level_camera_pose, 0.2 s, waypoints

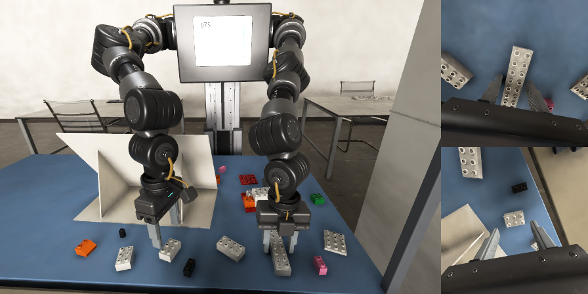R -135 365 372, 0 100 0, -35 0 -94, 62. L 131 418 369, 0 100 0, 100 0 -4, 48. Base. Camera 436, -1 38 92, 100 2 0
R466591343500600500465500406062 L533604342500600500600500496048 B500500500

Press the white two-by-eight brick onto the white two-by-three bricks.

L533604342500600500600500495000
